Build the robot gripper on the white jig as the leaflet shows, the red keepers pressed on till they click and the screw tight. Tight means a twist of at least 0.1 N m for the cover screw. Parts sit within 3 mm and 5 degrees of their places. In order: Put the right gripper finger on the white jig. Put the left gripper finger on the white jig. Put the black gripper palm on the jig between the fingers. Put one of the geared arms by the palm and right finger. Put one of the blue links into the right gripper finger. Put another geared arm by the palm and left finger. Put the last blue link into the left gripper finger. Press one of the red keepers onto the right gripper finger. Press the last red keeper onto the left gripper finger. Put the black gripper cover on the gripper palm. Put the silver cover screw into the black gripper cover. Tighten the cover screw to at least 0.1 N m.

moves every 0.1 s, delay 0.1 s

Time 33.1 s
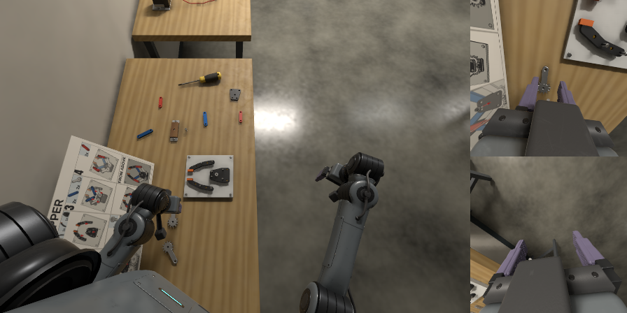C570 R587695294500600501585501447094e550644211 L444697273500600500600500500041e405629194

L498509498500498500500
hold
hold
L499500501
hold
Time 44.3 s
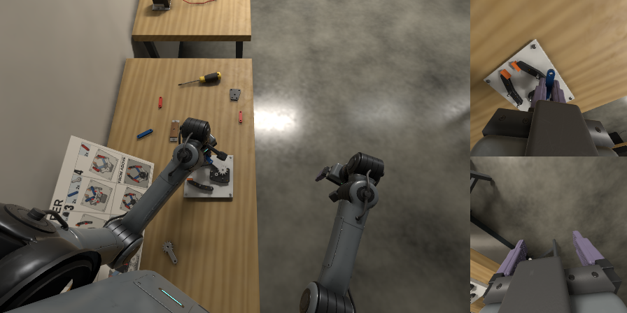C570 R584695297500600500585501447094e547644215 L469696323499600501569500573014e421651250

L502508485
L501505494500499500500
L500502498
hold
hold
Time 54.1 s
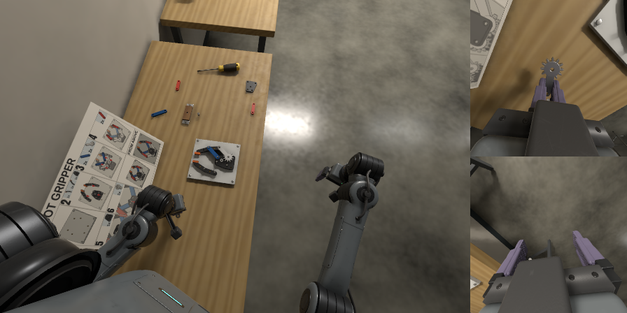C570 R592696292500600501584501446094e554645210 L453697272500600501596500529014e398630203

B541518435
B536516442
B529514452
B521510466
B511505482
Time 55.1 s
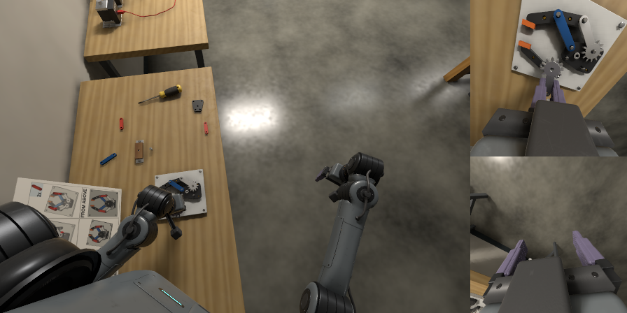C570 R587694292500600501585501447094e550643210 L449694270500600501595500531014e394628200

hold
hold
L502500503500507500500
L505500505500516500500
L507500507500524500500
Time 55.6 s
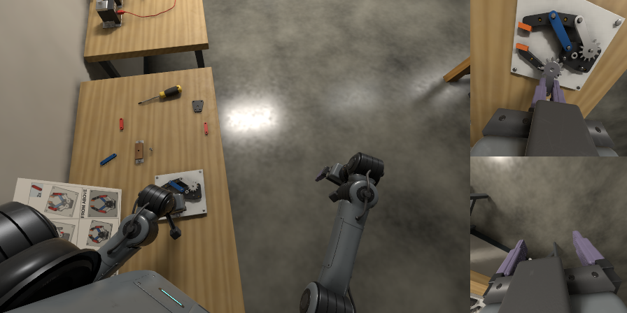C570 R588694292500600501584500446094e551643209 L451695272500600501597500522014e395629201

L507500508500531500500
L507500508500538500500
L508500508500541500500
L508500508500538500500
L507501507500532500500
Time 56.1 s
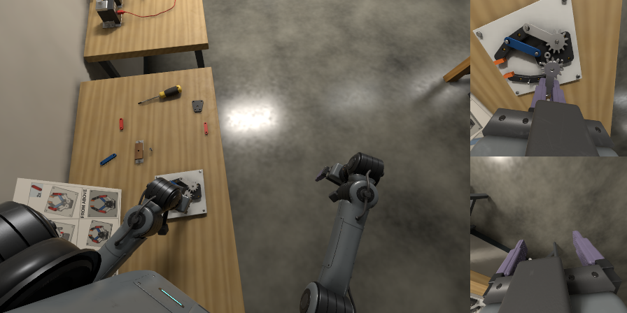C570 R588694292500600501584500446094e551643209 L454695275501600501593500464014e401633203

L505505505500522500500
L503508503500513500500
L502506502
hold
L500500500500500500500
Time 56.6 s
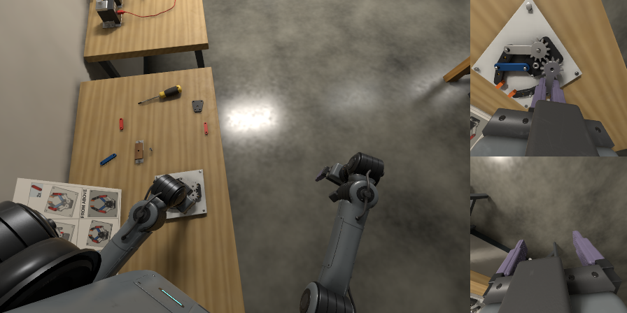C570 R588694292500600501584500446094e551643209 L457697278501600500574500433014e405635204

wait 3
L500501501
L499503502501501500500
L499504501
L500505500
L501506500
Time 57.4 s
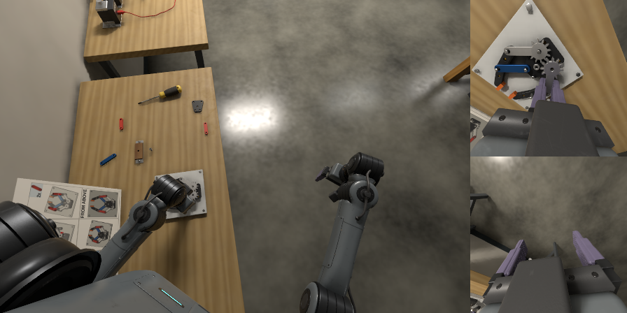C570 R588694292500600501584500446094e551643209 L457698278501600501573500432014e404635204

L500507500
L500507500
L500507500
hold
hold
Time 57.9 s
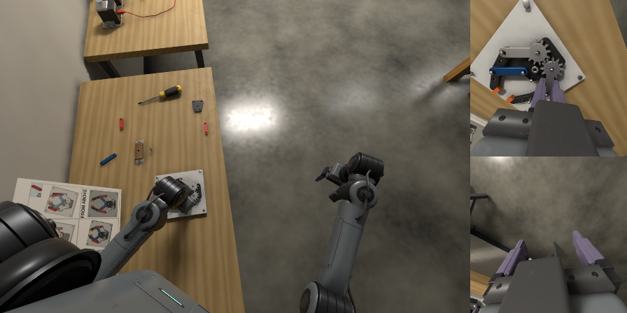C570 R588694292500600501584500446094e551643209 L457702278501600501573500432014e404636205

L500501500
hold
L500502500500500500515
L500502500500500500507
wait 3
L500500500
hold
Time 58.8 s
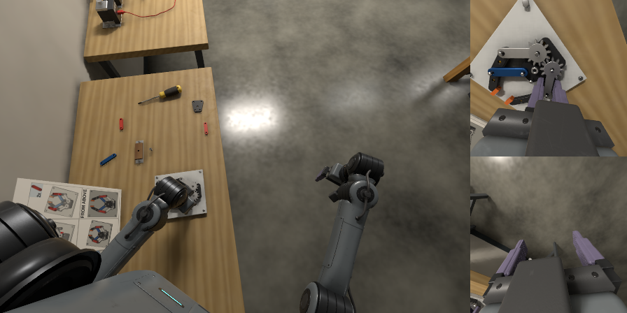C570 R587694292500600501585500447094e550643210 L455702278501600501574500433021e404635204

hold
hold
L499489500500498500500
L496480503500495500500
L487481512500484500500
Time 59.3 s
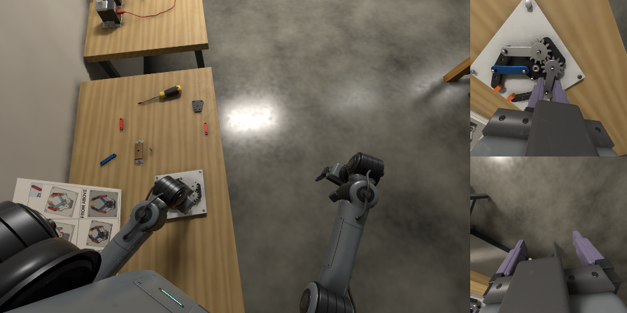C570 R588694292500600501584500446094e551643209 L456699278501600501575500434021e404635205

L479488522500472500520
L481494528500463500500
L488498530500458500500
L492500529500456500500
L493500527500456500500
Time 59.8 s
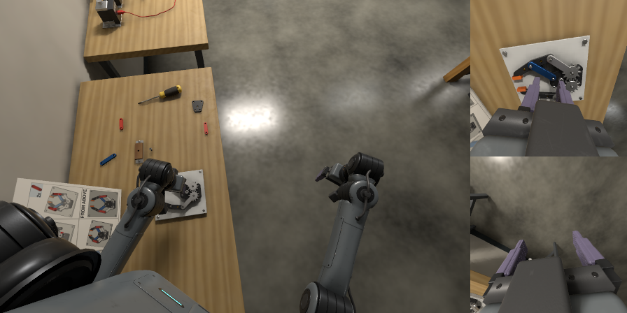C570 R588694292500600501584500446094e551643209 L449695290501600501598499482035e414639206

L489500524500456501500
L484500523500456501500
L476500522500456500500
L469500519500456500500
L459500517500456500500
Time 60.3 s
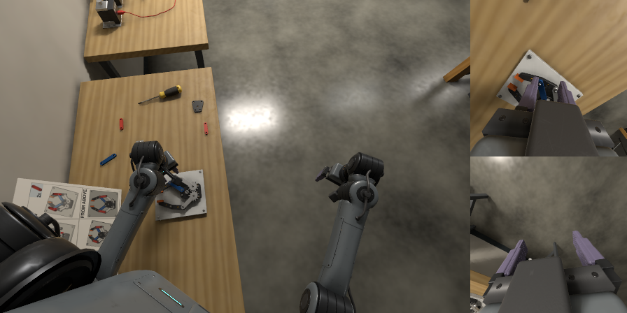C570 R588694292500600501584500446094e551643209 L439695305500600501573500568041e417645218

L450500517500456500500
L444501515500458500500
L440501515500461501500
L438500514500464501500
L437499513500466501500
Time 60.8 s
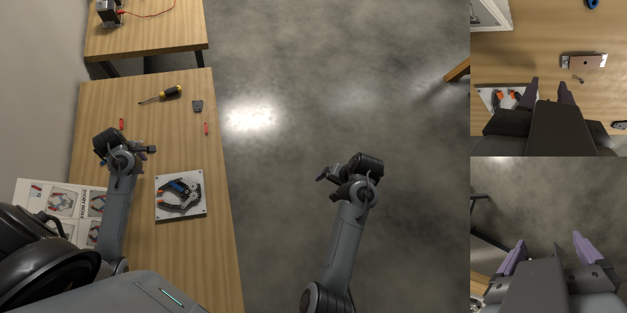C570 R588694292500600501584500446094e551643209 L410695314500600500502500600041e421648226

L438499514500468501500
L440499515500470501500
L446501516500473501500
L455504515500478501500
L471510510500486501500
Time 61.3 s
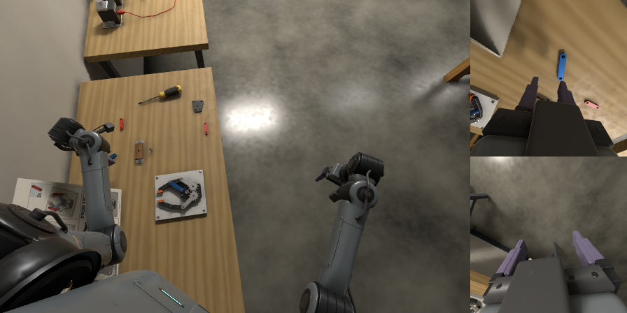C570 R588694292500600501584501446094e551643209 L379695322500600500447500585041e417649244

L486515505500492501500
L495511501
L499504500
hold
hold
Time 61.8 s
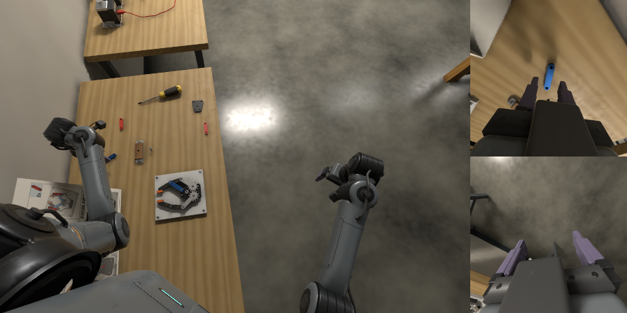C570 R588694292500600501584500446094e551643209 L373700324499600500438500578041e417649251

hold
L500508500500500500486
L500516500
L500518500
L500516500
L500509500
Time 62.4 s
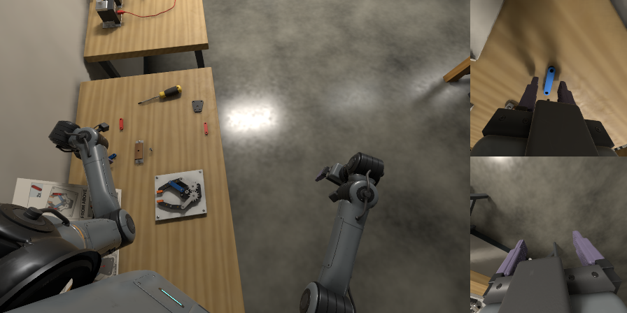C570 R588694292500600501584500446094e551643209 L373705324500600500438500578041e421649254

L500503500
hold
L500500500500500500480
hold
hold
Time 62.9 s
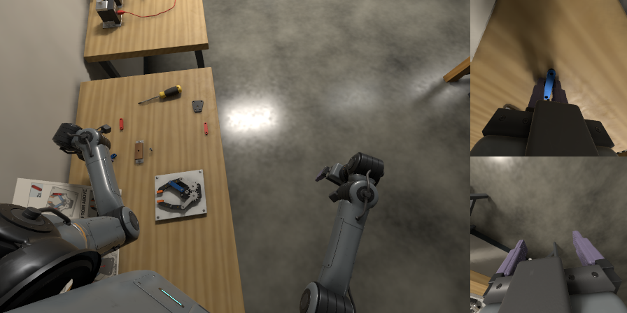C570 R588694292500600501584500446094e551643209 L373708324499600500438500578014e423649255

hold
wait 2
L500490499
L503479498
L513474492
L526475485500499500500
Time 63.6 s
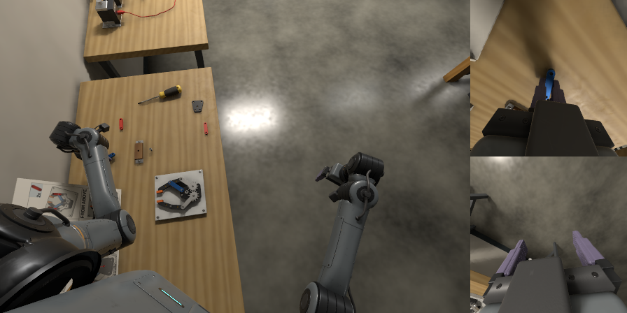C570 R588694292500600501584500446094e551643209 L373703324499600500438500578014e420649252

L539482477500497500500
L548490472499497499500
L553496471499497499500
L554499471500496499500
L554500470500496499500
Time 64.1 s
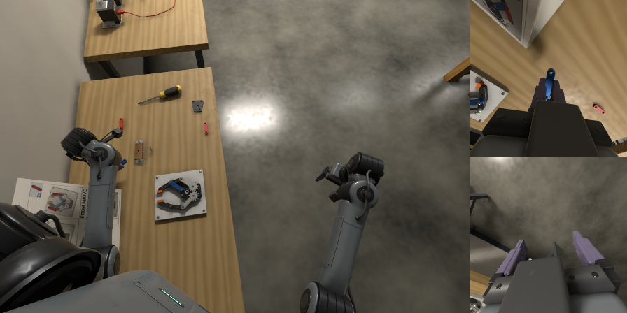C570 R588694292500600501584500446094e551643209 L394695311498600500435499576014e415647230

L553501470500496499500
L553501470500496499500
L553500471500496500500
L552499471500497500500
L551500472500497499500
